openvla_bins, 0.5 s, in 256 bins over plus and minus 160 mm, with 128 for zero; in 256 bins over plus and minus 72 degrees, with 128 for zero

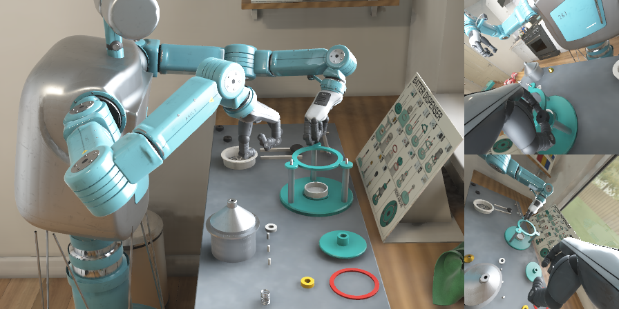R 57 1 1321, 3 89 45, 78 -30 55, 13, tips 17 27 106, 17 67 108, 6 43 74. L 217 -29 1691, 3 90 44, 54 -39 75, 11, tips 18 -28 107, 18 -64 108, 7 -44 64. Base. Camera 865, -3 -89 -45

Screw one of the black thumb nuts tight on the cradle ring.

128 128 128 128 128 128 36 128 128 128 128 128 128 128 128 128 129 127 130 126 59 93 50 128 132 128 127 124 128 128 128 128 128 128 128
